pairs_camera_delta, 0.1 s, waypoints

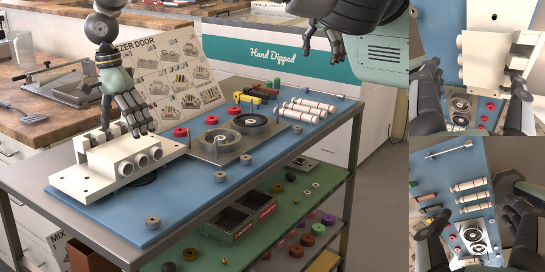R 363 -252 1387, 4 91 41, 63 30 -72, 100, tips 0 -59 145, 23 58 146, 0 58 146, -23 57 147. L -193 -25 1077, 15 94 32, -73 -11 67, 126, tips 0 76 145, 23 -74 146, 0 -73 147, -23 -74 146. Base. Camera 566, -4 -91 -42

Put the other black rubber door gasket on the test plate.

R: position x=+0 y=+0 z=+0 grip=+1 thumb thumb_x=+0 thumb_y=+0 thumb_z=+0 index index_x=+0 index_y=-1 index_z=+1 middle middle_x=+0 middle_y=+1 middle_z=+0 ring ring_x=+0 ring_y=+0 ring_z=+0 | L: position x=+0 y=+0 z=+0 rotation rx=+0.0 ry=-0.2 rz=+0.1 thumb thumb_x=+0 thumb_y=-1 thumb_z=+0 index index_x=+0 index_y=+0 index_z=+0 middle middle_x=+0 middle_y=+1 middle_z=+0 ring ring_x=+0 ring_y=+0 ring_z=+0 | base forward=+0 left=+0 turn_left=+0.0
